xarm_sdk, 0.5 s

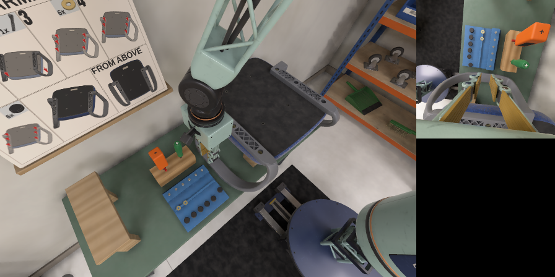R 361 -643 222, -1 0 -100, -1 -100 0, 28. Base. Camera 544 -409 841, -31 -39 -87, -78 63 -1
arm.set_servo_cartesian([361.4, -642.6, 221.6, 179.9, 0.9, -0.5])
arm.set_gripper_position(136)
base.move(0.0, 0.0, 0.0)

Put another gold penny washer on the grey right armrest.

arm.set_servo_cartesian([452.8, -619.6, 142.5, 179.9, -0.1, -0.4])
base.move(0.1, -0.1, 0.0)
